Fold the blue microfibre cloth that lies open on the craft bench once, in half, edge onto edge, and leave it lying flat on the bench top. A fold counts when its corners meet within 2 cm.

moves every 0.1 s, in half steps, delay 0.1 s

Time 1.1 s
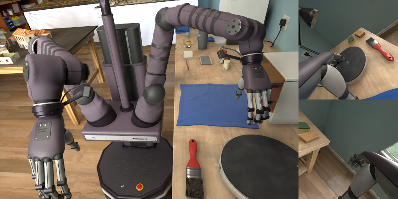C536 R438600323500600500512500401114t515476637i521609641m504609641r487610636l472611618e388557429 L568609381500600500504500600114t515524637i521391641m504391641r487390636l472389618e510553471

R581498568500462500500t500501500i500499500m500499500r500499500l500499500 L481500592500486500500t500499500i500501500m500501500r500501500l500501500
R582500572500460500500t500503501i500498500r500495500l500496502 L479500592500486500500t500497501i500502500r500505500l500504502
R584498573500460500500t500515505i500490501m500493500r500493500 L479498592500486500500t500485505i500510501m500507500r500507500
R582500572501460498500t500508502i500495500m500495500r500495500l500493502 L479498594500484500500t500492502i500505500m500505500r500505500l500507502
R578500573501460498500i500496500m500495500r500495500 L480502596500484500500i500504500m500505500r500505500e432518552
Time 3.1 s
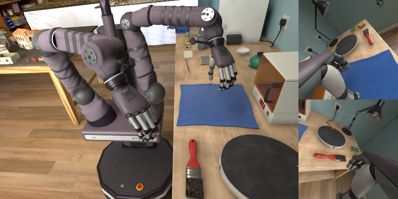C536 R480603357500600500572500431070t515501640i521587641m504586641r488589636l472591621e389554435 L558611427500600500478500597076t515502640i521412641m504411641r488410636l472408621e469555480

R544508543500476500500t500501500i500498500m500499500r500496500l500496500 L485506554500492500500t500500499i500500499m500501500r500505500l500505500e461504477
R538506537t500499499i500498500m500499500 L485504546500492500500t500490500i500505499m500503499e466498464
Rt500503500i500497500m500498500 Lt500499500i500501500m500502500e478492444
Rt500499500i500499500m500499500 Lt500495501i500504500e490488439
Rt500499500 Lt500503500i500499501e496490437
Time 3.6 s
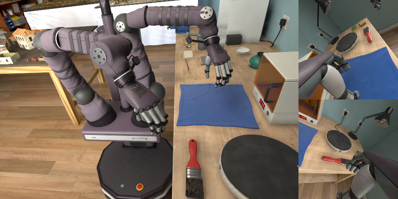C536 R486604363500600500579500439067t515501640i521583641m504584641r488585636l472587621e391555434 L556612434500600500473501596067t515498640i521417640m504416640r488415636l472413621e463555472

Rt500499500i500499500m500499500r500499500 Lt500501500i500501500m500501500r500501500e498490437
R513502514500492500500t500504500i500496500m500495500r500495500l500496500 L493502517500498500500t500498499i500504500m500505500r500505500l500504500e490496452
R534504534500478500500t500506500i500495500r500494500l500495500 L482506543500492500500t500495500m500506500r500506500l500505500e479502463
R551512555500468500500t500509500i500495500m500495500l500491500 L474508565500488500500t500496500i500505500l500509500e468510475
R556518567501462498500t500503500i500494500m500494500r500494500l500495500 L469510575500486500500t500496500i500506500m500506500r500506500l500505500
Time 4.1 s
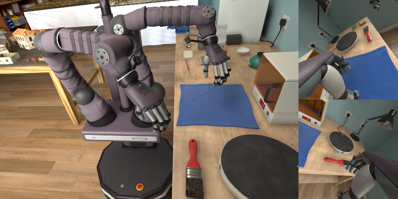C536 R491605367500600500585500447057t515506640i521578641m504579641r488580636l472582621e392555433 L554613439501600500470500595058t515495640i521421641m504421641r488421636l472419621e460554462

R556524569501460498500t500508500i500495500r500490500l500490500 L467510574500486500500t500491500i500510500m500506500r500506500l500510500
R554524567501460498500t500507500i500495500m500495500r500495500l500495500 L465508569500486500500i500505500l500505500e465514492
R554524562500460500500i500495500m500495500r500495500l500495500 L466510565500484500500t500493500i500505500m500505500r500505500l500505500
R552524560500460500500t500499500i500495500m500495500 L469514562500484500500t500505500i500501500m500501500r500505500
R551526557500460500500t500498500 L472516559500484500500t500498499i500506499m500503499
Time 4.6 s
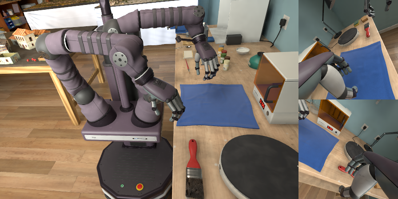C536 R503610381500600500596500473041t515514640i521570641m504570641r488570636l472573621e396557429 L548615454501600499460501592042t515487640i521431641m504429640r488429636l472427621e452557460

R547524554501460498500t500500499 L472516557500486500500t499500500i500501500m500502500
R542526551501462498500i500499500 L471518552502486501500t500497500
R537528545501462498500t500506499i500497499m500498499 L470520550502486501500t500497500i500501500e479510486
R534530542500462500500t500501500i501500500m499500500 L469520545502486501500t501487498i500506498m500503499
R530530541502460501500i500501500m500501500 L468520541500486500500t500499500i500499500m500501500
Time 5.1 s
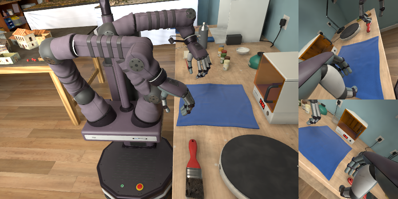C536 R512616391501600500600499502035t515517639i521567640m504568640r488570636l472572621e400560423 L542619465501600500451501587034t515482639i521435640m504431640r488431636l472428621e447560459

R527532538502462501500 L468520535500486500500
R522532533501464498500 L469518529500486500500m500499501
R517532528501468498500 L471518521500488500500
R512530524500470500500 L474516518500488500500
R509526519500476500500 L478516513500490500500
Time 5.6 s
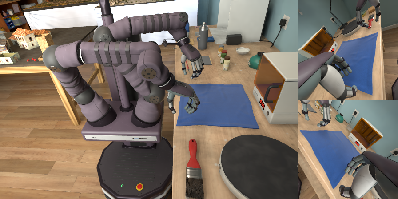C536 R517623398500600500596499527038t515515639i521568640m504569640r488570636l472572621e405565416 L536624471501600499442501582038t515484640i521431640m504432641r488431636l472428621e442563456

R506520516500480500500 L481516509501492502500
R503516511500484500500 L486512506e494504484
R500510508500488500500 L488508505500496500500
hold
R499502502
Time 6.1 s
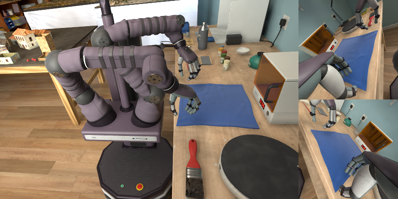C536 R518626401500600500592500538038t515515639i521568640m504569640r488570636l472572621e407568413 L533626472501600500439501579038t515484640i521431640m504432641r488431636l472428621e440564453

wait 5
R498498501 L498498501
hold
hold
R498498501 L498498501
hold
hold
hold
R498502499 L496502499
R500504500 L495504496
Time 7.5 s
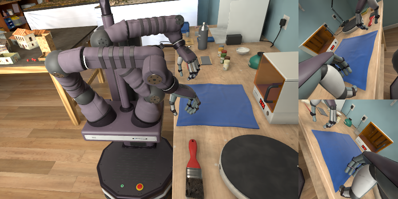C536 R518626401500600500592500538038t515515639i521568640m504569640r488570636l472572621e407568413 L533626472501600500439501579038t515484640i521431640m504432641r488431636l472428621e439564453

R500508500501500498500 L493508494
R500510500 L493510494
R499510502 L493512494
R500510500 L493512494498500499500
R500510500501500498500 L495510496
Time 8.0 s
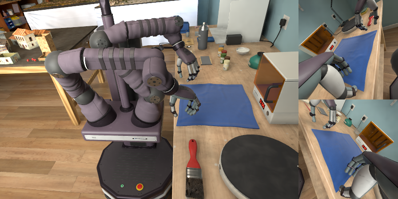C536 R518628401501600501592499538038t515515639i521568640m504569640r488570636l472572621e406568413 L531628471501600500439501579038t515484640i521431640m504432641r488431636l472428621e438565452

R501510498 L495510496
R500510500 L494510498
R500512500502500499500 L492512498498500499500
R499512502 L494512498
R498512501 L495512496
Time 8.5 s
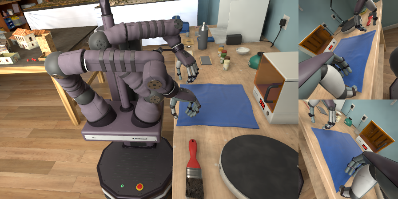C536 R519630401502600501592498538038t515515639i521568640m504569640r488570636l472572621e406568412 L531630470501600499439502579038t515484640i521431640m504432641r488431636l472428621e437566452

R499512504501498498500 L497514497
R499514502 L497514497
R499514502 L496514499499500498500
R500514500501500498500 L496514499e499500498
R498514499 L496514501
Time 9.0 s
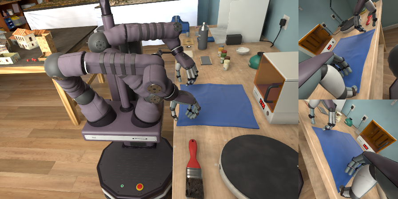C536 R519634401503600502592497539038t515515639i521568640m504569640r488570636l472572621e406569411 L530634469502600498439503579038t515484640i521431640m504432641r488431636l472428621e436567453

R498514499 L496516501
R498512499501500498500 L498512501498500499500
R498508499 L500508500
L500504500
hold
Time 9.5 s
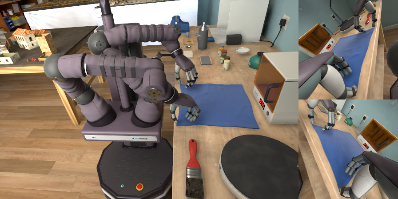C536 R519637401504600503592495539038t515515639i521568640m504569640r488570636l472572621e406570410 L530636469502600497439504579038t515484640i521431640m504432641r488431636l472428621e436566453

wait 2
R499500502
R499502502 L499502502
R499504502 L499504502
R499506502 L499506502
R499508502 L498506499
